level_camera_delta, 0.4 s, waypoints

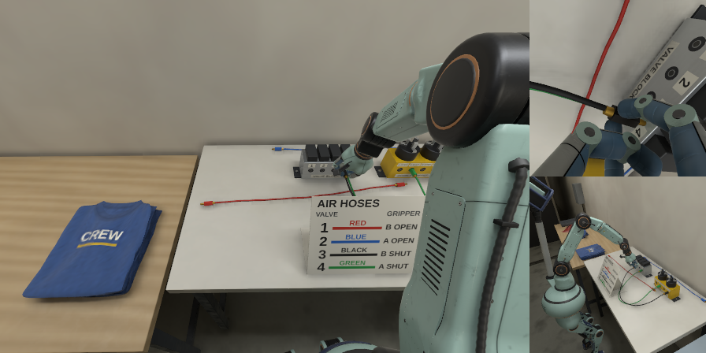R 281 571 532, -2 95 30, -8 -30 95, 19, tips 0 28 102, 12 2 142, -12 2 142. Base. Camera 670, 0 74 67, 100 0 0

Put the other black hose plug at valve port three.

R486538503499507500485t500500500i483498491m517498491 B500500500
